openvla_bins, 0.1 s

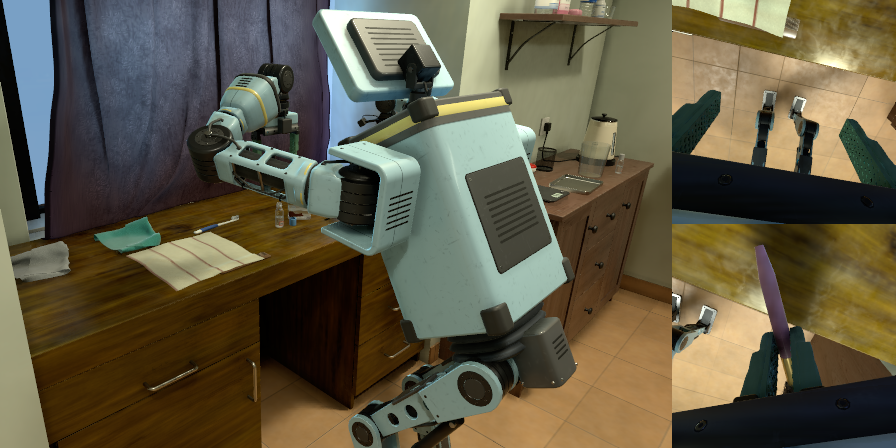R 164 -213 1818, -4 93 36, 12 -36 93, 13. L -158 -169 1378, -4 93 36, 69 -24 68, 110. Base. Camera 1399, 4 -93 -36

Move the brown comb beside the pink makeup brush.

124 126 117 128 116 124 20 128 128 128 128 128 128 255 128 128 128
